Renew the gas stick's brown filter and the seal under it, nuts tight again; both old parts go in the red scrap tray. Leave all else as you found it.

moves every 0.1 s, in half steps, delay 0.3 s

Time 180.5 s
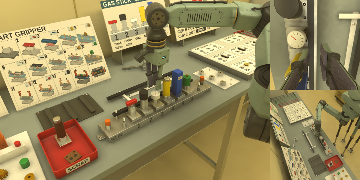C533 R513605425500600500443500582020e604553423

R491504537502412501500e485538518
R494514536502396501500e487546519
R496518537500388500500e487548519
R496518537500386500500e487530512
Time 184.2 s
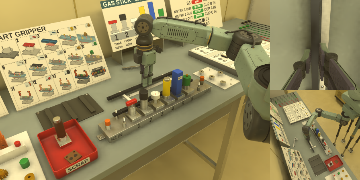C533 R506623456500600500557500418014e591577432

R502482501e498484499
R502464501e496476499
R501454498e499474497
R503450492e505456493
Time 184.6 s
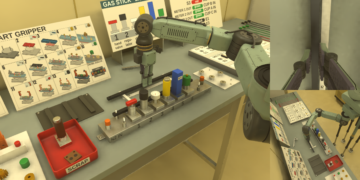C533 R506623456500600500557500418013e591577432

R512440472e513438488
R520432448e527446484
R529426430e534458482
R533422418e537460479
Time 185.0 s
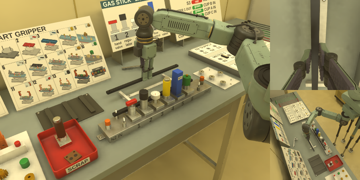C533 R506614456500600500557500418013e591570431

R535424413e535460478
R537430411e533462478
R540450404498500499500e538472477
R543470396e542482477
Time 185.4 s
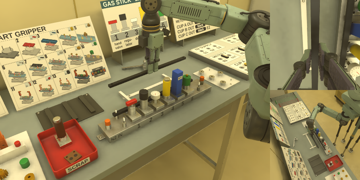C533 R512598441500600501557501418013e599559427

R539488401e537488479
R532506422e528498487
R520538448e520514497
R511564474e518530504
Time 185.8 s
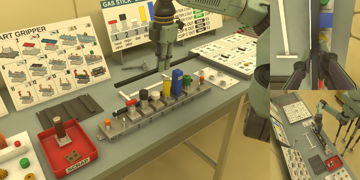C533 R521587420499600501557501418013e607552421

R502568494e508532507
R494558506e501528509
R489548513
R487538519
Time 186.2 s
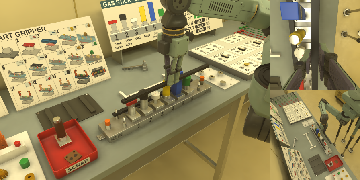C533 R525594408500600500557500418013e612555420

R490528516
R494520506
R497510501
hold
